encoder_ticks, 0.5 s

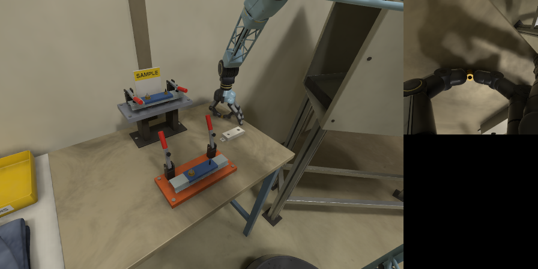R joints 22 80 -12 65 19 36 121, 759 -390 9, -1 -1 -100, -94 -34 2, 9, tips 0 -18 158, 30 110 168, 0 14 160, -30 111 167. Torso joints 811. Base. Camera 334 421 583, 45 -65 -62, -80 -60 5
2300,2963,1910,2787,2260,2463,3424,9,0,-18,158,30,110,168,0,14,160,-30,111,167,811,0,0,2048

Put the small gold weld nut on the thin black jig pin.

2290,2842,1944,3002,2283,2354,3390,0,0,-16,157,30,101,174,0,10,158,-30,102,172,812,0,0,2048
